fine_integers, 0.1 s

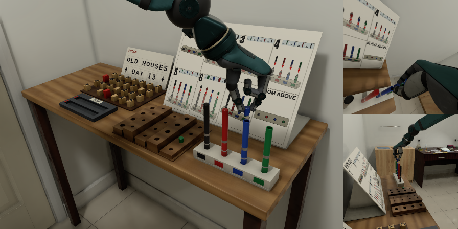R 691 -295 975, 0 0 -100, 90 -44 0, 0, tips 16 37 124, 16 60 125, 7 45 62. Camera 322 -692 1257, 39 78 -48, 88 -48 -7
69068,-29454,97513,26631,16612,-16,43,1620,3722,12388,1601,6016,12454,675,4514,6244

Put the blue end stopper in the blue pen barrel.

69154,-29402,97352,26635,16573,-58,0,1818,4931,11980,1742,4997,12158,673,4517,6234
